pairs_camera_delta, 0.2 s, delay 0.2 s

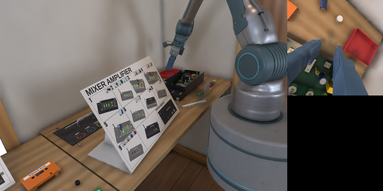R 166 -189 1202, -20 70 69, 36 -60 72, 32. Base. Camera 1282, -7 -90 -43

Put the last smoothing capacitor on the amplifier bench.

position x=+75 y=+4 z=-12 rotation rx=-2.8 ry=+9.4 rz=-11.8 | base forward=+0 left=+0 turn_left=+0.0
